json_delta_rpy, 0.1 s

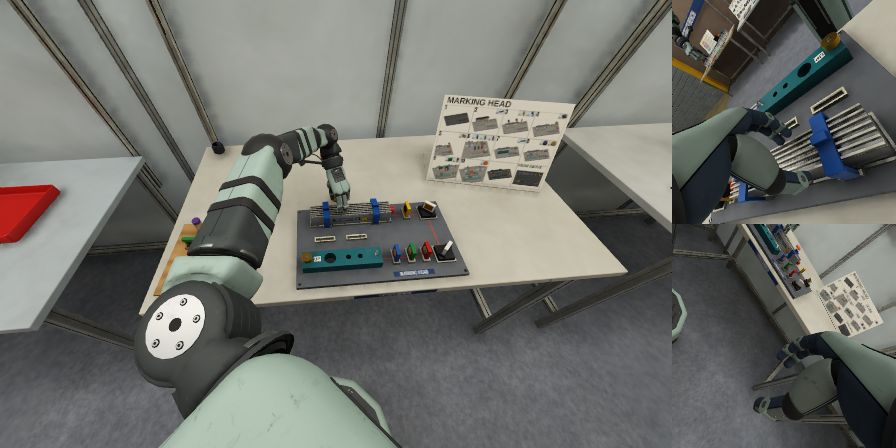R 322 -484 183, 0 0 -100, 57 82 0, 51, tips 12 8 104, 20 71 105, 5 71 105, -8 34 56. L 518 390 88, 0 0 -100, 40 92 0, 46, tips 13 -10 104, 20 -68 105, 5 -68 105, -8 -34 55. Base. Head 40 52. Camera 112 48 653, 47 40 -79, 64 -76 0

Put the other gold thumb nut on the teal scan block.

{"left": {"position": {"x": 5.7, "y": 5.1, "z": 0.2}, "rotation": {"roll": -0.1, "pitch": 0.4, "yaw": 8.3}, "grip": 0.56}}
